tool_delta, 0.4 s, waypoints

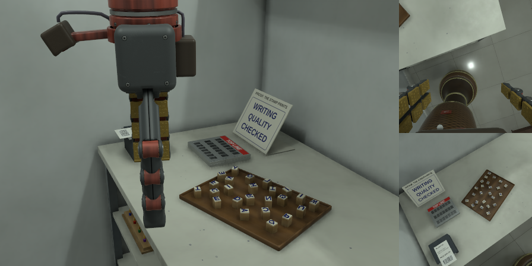R -52 222 394, 0 100 0, 13 0 -99, 132. Base. Camera 531, 0 37 93, 100 0 0

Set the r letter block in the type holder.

R504498501500500500500 B547548500
